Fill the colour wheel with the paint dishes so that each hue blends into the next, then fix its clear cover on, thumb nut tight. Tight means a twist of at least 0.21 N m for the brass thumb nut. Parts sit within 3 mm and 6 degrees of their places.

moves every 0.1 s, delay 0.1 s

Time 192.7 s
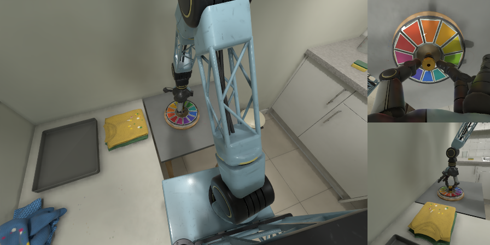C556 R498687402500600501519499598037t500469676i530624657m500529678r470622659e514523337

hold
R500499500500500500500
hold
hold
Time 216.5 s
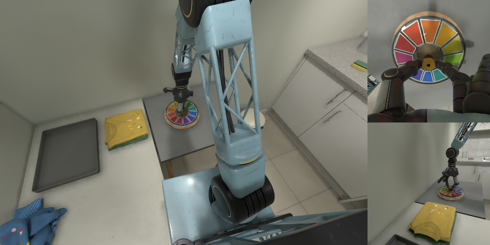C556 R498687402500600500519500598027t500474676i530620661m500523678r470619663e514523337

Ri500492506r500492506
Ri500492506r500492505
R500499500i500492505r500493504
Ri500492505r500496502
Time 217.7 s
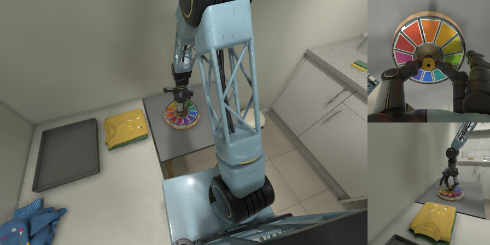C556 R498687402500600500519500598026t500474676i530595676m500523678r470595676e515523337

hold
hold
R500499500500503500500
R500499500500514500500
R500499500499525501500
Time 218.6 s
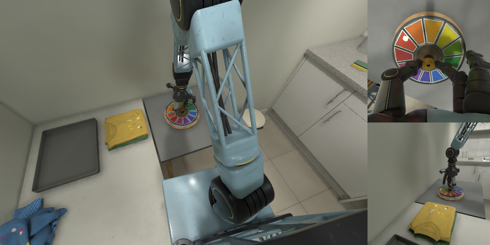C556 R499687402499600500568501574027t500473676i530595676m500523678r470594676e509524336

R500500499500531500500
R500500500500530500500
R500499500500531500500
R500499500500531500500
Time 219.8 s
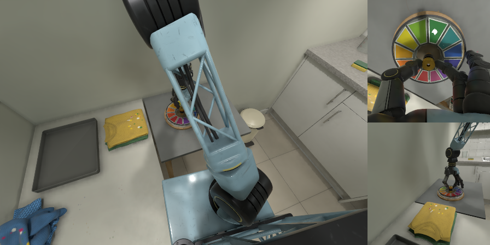C556 R498687402499600500580501440026t500473676i530595676m500523678r470594676e489528330

R500499500500534500500
R500499499500534500500
R500500500500535500500
R500500500500535500500
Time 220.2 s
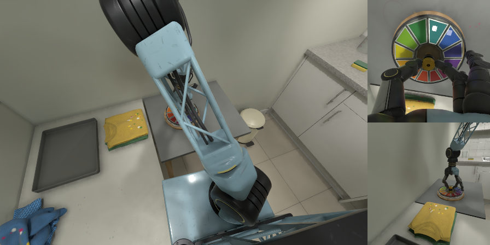C556 R498687402499600500538501408026t500473676i530595676m500523678r470594676e482531327

R500499500500535500500
R500500500500535500500
R500500500500533500500
R500500500500520500500
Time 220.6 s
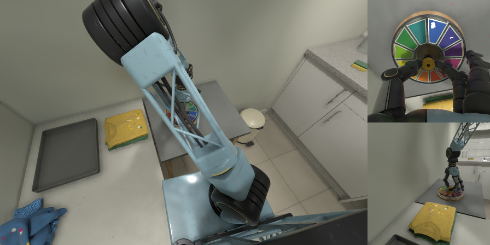C556 R498687402499600501487501401026t500473676i530595676m500523678r470594676e475535324

hold
R501499500500501500500
hold
hold
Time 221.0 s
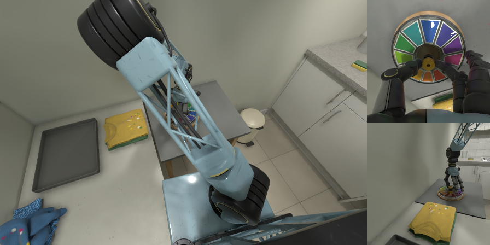C556 R498687402499600501481501402027t500473676i530595676m500523678r470594676e474536324

Rt500505499m500493498
R500500500t500502500m500498500
Rt500499500m500501500
hold
Rt500499500m500501500
Rt500499500
Rt500497500m500503500
Rt500496500m500503500
Rt500497500i500504498m500503500r500504498
Rt500499500i500516491r500515492
Ri500519489r500517491
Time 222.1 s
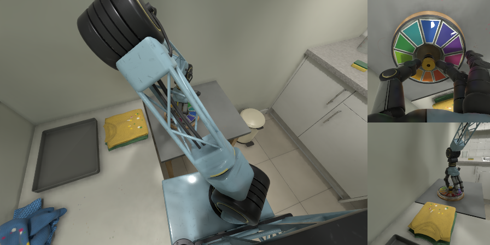C556 R498687402499600501481501402036t500469676i530597676m500528679r470596675e474536324

Ri500519488r500520487
Ri500515489r500516488
Ri500511492
Rr500506495
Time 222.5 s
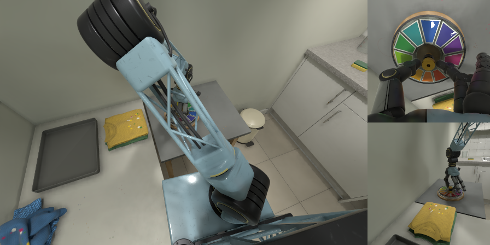C556 R498687402499600501481501402037t500469676i530619661m500528679r470619661e474536324

Ri500503497r500503498
hold
Ri500503497r500502499
Ri500505496
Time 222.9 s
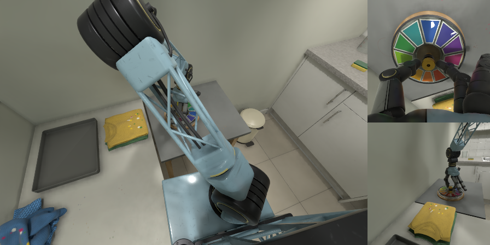C556 R498687402499600501481501402037t500469676i530621660m500528679r470624658e474536324

hold
Ri500503497
hold
hold
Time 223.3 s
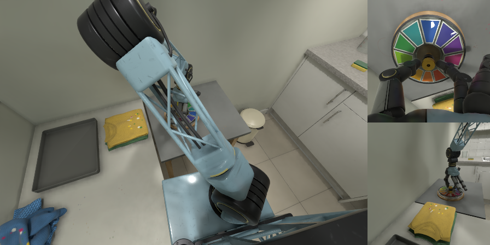C556 R498687402499600501481501402037t500469676i530625657m500528679r470625657e474536324

R500500500500493500500
R500500500500481500500
R501499500500473500500
R501499500500470500500
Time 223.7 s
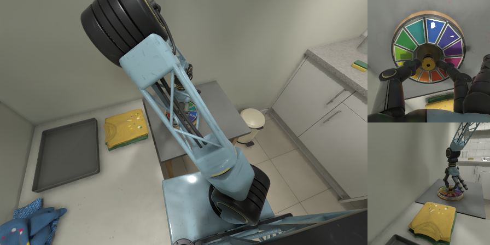C556 R498687402499600501505501400037t500469676i530625657m500528679r470625657e477534325

R500500500500469500500
R499500501500470500500
R500500501500470500500
R500499500500470500500
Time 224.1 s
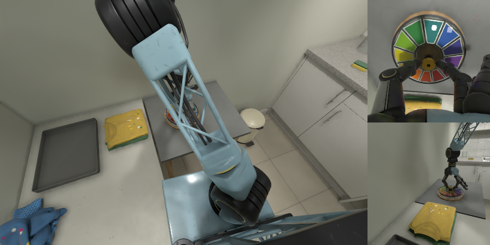C556 R498687402499600500550501413037t500469676i530625657m500528679r470625657e484531328

R500499499500470500500
R500500500501470500500
R500500500500470500500
R501500500500470500500
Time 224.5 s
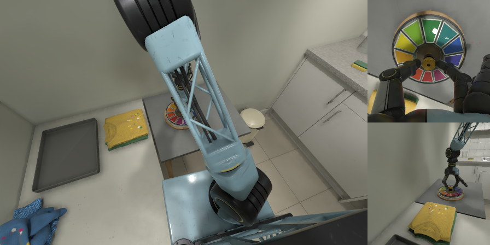C556 R498687402499600500584501445037t500469676i530625657m500528679r470625657e490528330

R500500500500470500500
R500500500500471500500
R500499500500471500500
R500499500500470500500
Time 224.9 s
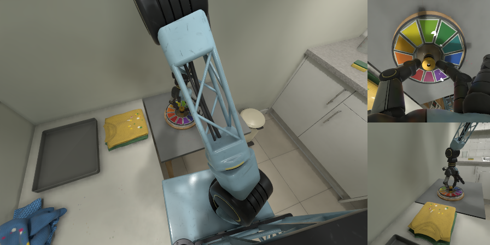C556 R498687402500600500599500488037t500469676i530625657m500528679r470625657e496526332

R500500500500470500500
R500500500500470500500
R500500500500470501500
R500500499500471501500
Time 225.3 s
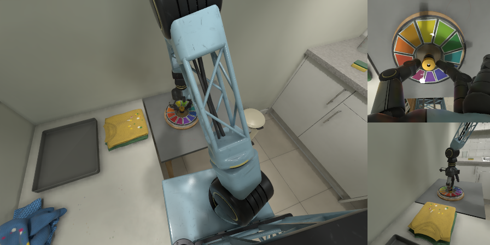C556 R498687402499600500594501535037t500469676i530625657m500528679r470625657e502525334

R501500500500471500500
R500499500500470500500
R500500500500470500500
R501500500500470500500
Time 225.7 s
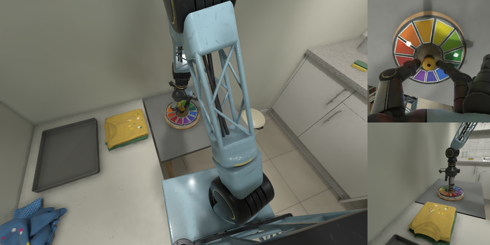C556 R498687402500600500569500573037t500469676i530625657m500528679r470625657e508524335

R500500500500470500500
R500500500500470500500
R500500499500470500500
R500499500500478500500
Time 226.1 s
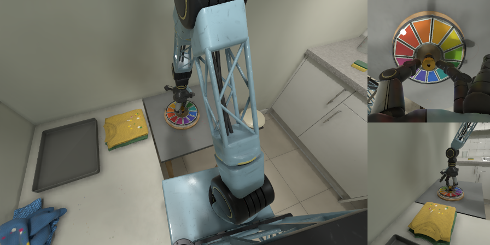C556 R498687402500600500528500596037t500469676i530625657m500528679r470625657e513523337

R501499500500490500500
hold
R500500500
hold
hold
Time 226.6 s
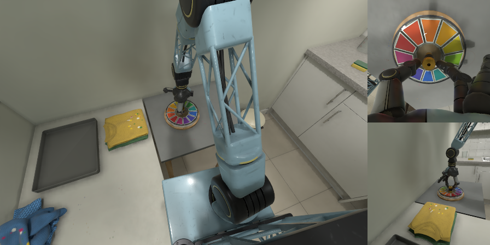C556 R499687402500600500520500598037t500469676i530625657m500528679r470625657e515523338

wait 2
Rt500504500m500495500
Rt500505500m500494500
Rt500505500m500494500
Rt500505500m500498500
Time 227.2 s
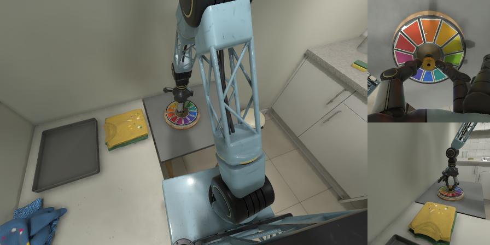C556 R499687402500600500520500598029t500473676i530625657m500525679r470625657e515523338

R500500500t500501500m500497499
Rt500503499i500498502m500493498r500499501
Rt500506498i500493506m500489496r500494505
Ri500493506r500491507
Rt500506498i500492506m500489497r500492507
Ri500492506m500489497r500492506
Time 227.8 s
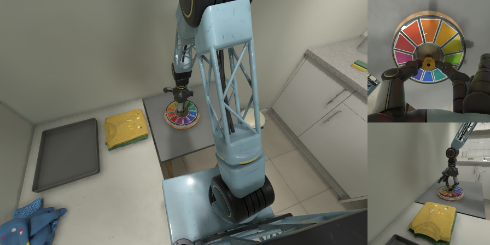C556 R499687402500600500520500598026t500474676i530619662m500523678r470618663e515523338

Ri500492506r500492506
Ri500492505r500492505
Ri500492505r500492505
Ri500492505r500492505
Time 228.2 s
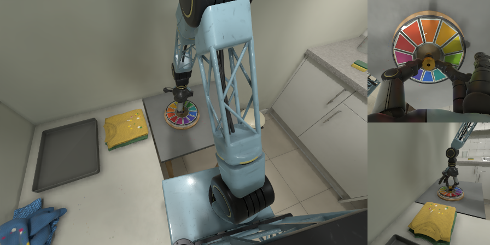C556 R499687402500600500520500598026t500474676i530609669m500523678r470609669e515523338

Ri500492505r500492504
Ri500492505
hold
Ri500497501r500495502
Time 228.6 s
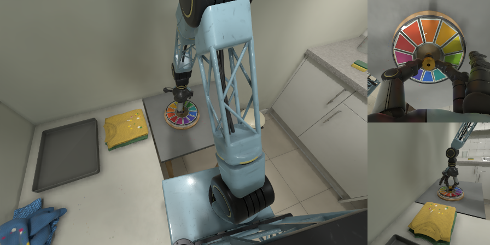C556 R499687402500600500520500598026t500474676i530600675m500523678r470600674e515523338

hold
hold
Ri500497501r500498501
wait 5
R500500500500507500500
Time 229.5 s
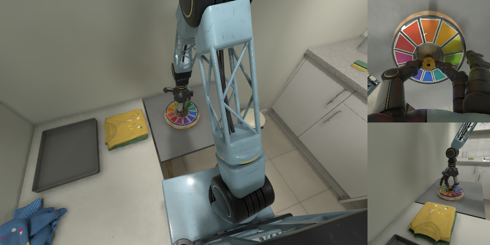C556 R499687402500600500520500598026t500474676i530595676m500523678r470595676e515523338

R500500500500519500500
R500500500500527500500
R500500500500530500500
R500500499500531500500
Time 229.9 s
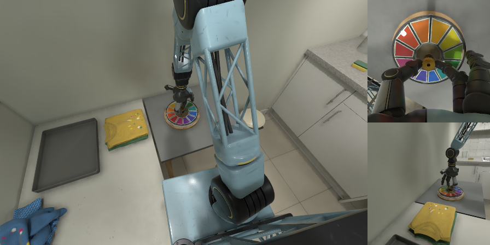C556 R499687402500600500553500585026t500473676i530595676m500523678r470595676e510524336

R500500499500531500500
R500500500500530500500
R500500500500530500500
R500500499500531500500
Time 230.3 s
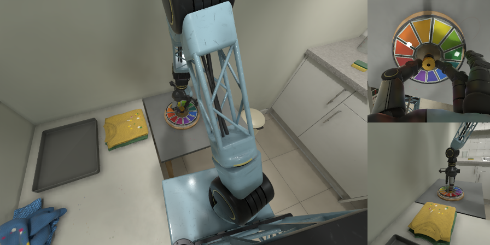C556 R498687402500600500586500551026t500474676i530595676m500523678r470595676e505524334

R500500499500531500500
R500500500500531500500
R500500500500531500500
R500500500500532500500
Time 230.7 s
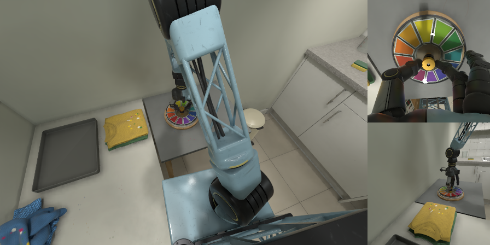C556 R498687402499600500600501505026t500474676i530595676m500523678r470595676e499526332

R500500500500532500500
R500500500500532500500
R500500500500532500500
R500500500500533500500
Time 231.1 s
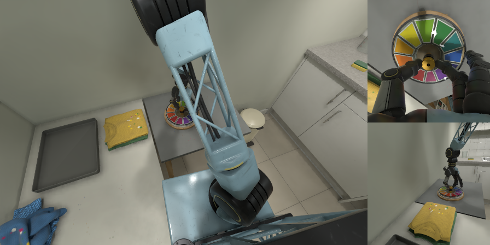C556 R498687402499600500590501457026t500473676i530595676m500523678r470595676e492527330

R500500500500533500500
R500500500500533500500
R500500500500534500500
R500500500500535500500
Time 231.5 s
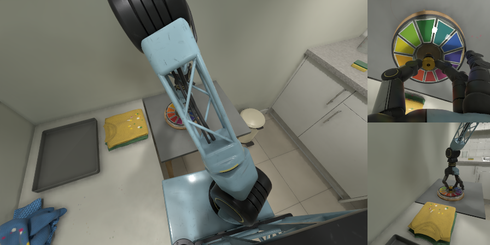C556 R498687402499600500557501418026t500473676i530595676m500523678r470595676e485530328

R500500500500535500500
R500500500500535500500
R500500500500535500500
R500500500500535500500
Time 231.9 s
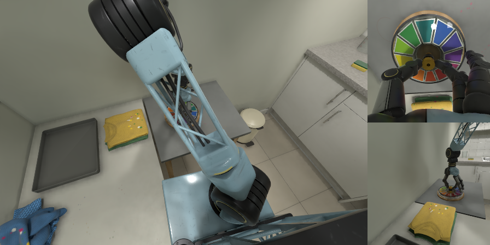C556 R498687402499600501507501400026t500473676i530595676m500523678r470595676e477534325

R500500500500529500500
R500500500500514500500
R500500500500503500500
hold
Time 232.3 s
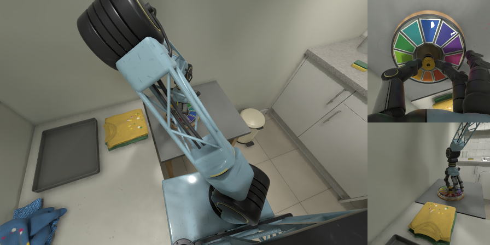C556 R498687402499600501480501402026t500473676i530595676m500523678r470595676e473536324

hold
R500500500500500500500t500504499m500494498
Rt500501500m500499500
Rt500499500m500501500
hold
Rt500499500m500501500
Rt500499500m500501500
Rt500495500m500504500
Rt500495500
Rt500497500i500507497m500504500r500507497
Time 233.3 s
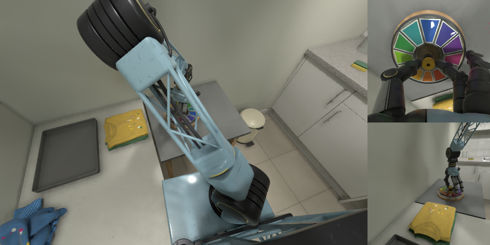C556 R498687402499600501480501402034t500470676i530595676m500527679r470595676e473536324

Rt500500499i500517491r500518490
Ri500517491m500501499r500520489
Rt500501500i500516489m500500499r500518488
Ri500513490r500513490
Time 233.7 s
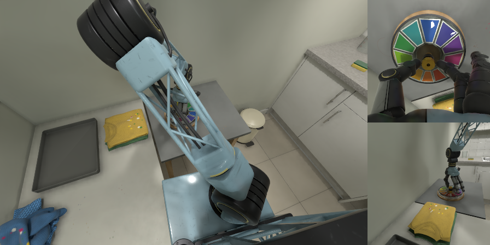C556 R498687402499600501480501402037t500469676i530611668m500529678r470613666e473536324

Ri500511491r500505495
Ri500508494r500503497
Rr500505496
Ri500502498
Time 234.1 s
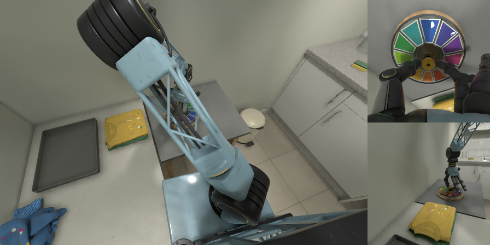C556 R498687402499600501480501402037t500469676i530624658m500529678r470616664e473536324

Rr500504496
Rr500505496
Rr500505496
Rr500503497
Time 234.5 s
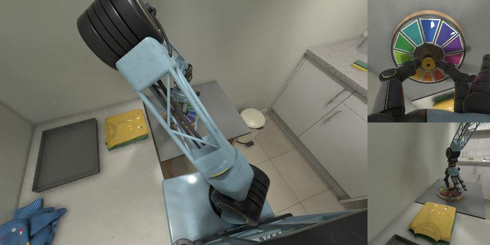C556 R498687402499600501480501402037t500469676i530624657m500529678r470620662e473536324

Rr500504496
Rr500502498
R500500500500494500500
R500500500500482500500
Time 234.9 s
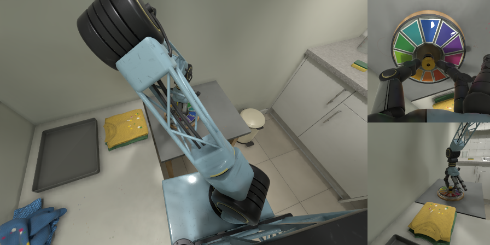C556 R498687402499600501481501402037t500469676i530625657m500529678r470624657e474536324

R501500500500473500500
R501500500500470500500
R500500500500470500500
R500499501500470500500
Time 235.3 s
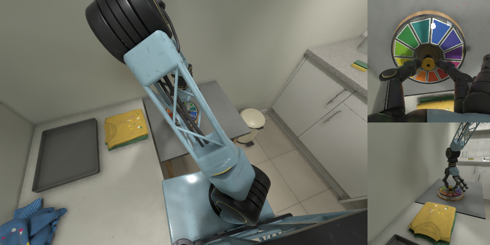C556 R498688402499600500521501402037t500469676i530625657m500529678r470625657e480532326

R501499501500470500500
R500500500500470500500
R500500499501470500500
R500500500501470500500
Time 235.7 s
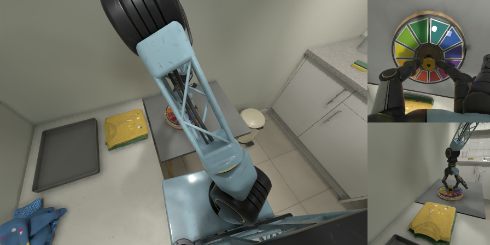C556 R498688402499600500563501423037t500469676i530625657m500529678r470625657e487529329

R500499500500470500500
R500499500500470500500
R501500500500470500500
R501500500500471500500
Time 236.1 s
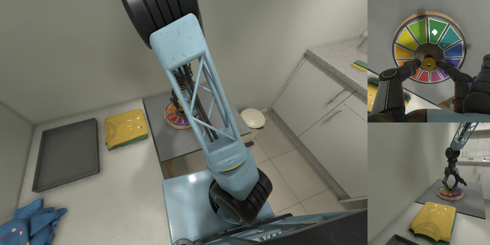C556 R498687402499600500591501459037t500469676i530625657m500529678r470625657e493527331

R500500501500471500500
R500499500500470500500
R500500499500470500500
R500500499500470500500
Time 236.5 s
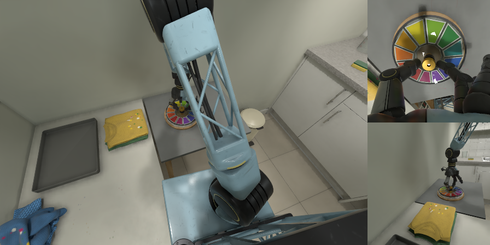C556 R498687402500600500600500505037t500469676i530625657m500529678r470625657e499525333

R500500500500470500500
R500500500500471500500
R500500500500471500500
R501499500500470500500
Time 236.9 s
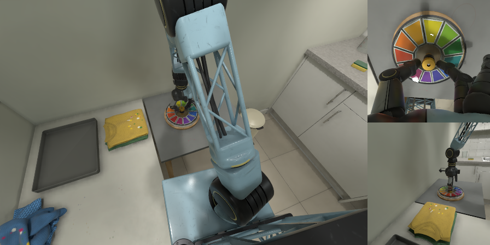C556 R498688402500600500587500548037t500469676i530625657m500529678r470625657e505524334

R501499500500470500500
R500500500500470500500
R500500500500470500500
R500500500500470500500
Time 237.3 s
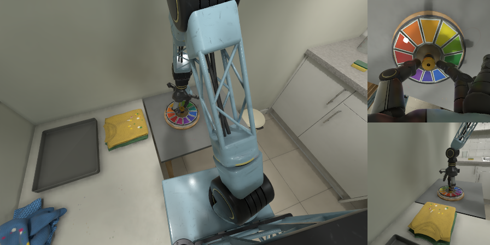C556 R498687402500600500556500583037t500469676i530625657m500529678r470625657e511523336

R501500499500471500500
R500500499500477500500
R500500500500488501500
hold
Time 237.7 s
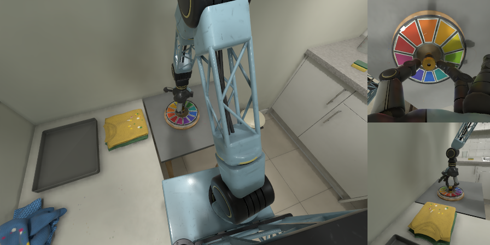C556 R499687402500600500520500598037t500469676i530625657m500529678r470625657e515523338

hold
hold
hold
R500499500
hold
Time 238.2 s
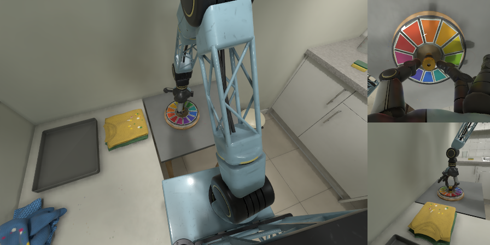C556 R499687402499600500520500598037t500469676i530625657m500529678r470625657e515523338

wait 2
Rt500504500m500497500
Rt500505500m500495500
Rt500505500
Rt500505500m500495500
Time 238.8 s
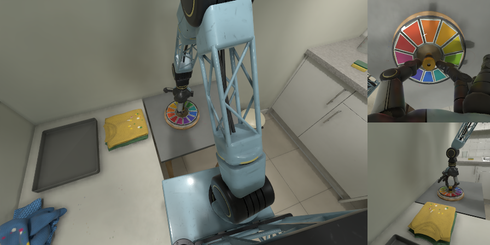C556 R499687402499600500520500598031t500472676i530625657m500526678r470625657e515523338

Rt500505500m500500501
Rt500503499i500499501m500496499r500499501
Rt500505498i500494505m500492497r500493506
Ri500493506m500491497
Rt500507498i500492506m500490497r500492506
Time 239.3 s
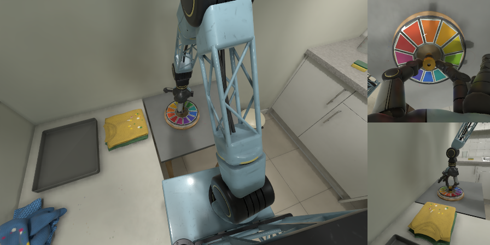C556 R499687402499600500520500598027t500474676i530620660m500525678r470620661e515523338

R500500500i500492506r500492506
Ri500492506r500492506
Rt500506498i500492505r500492505
Ri500492505r500492505
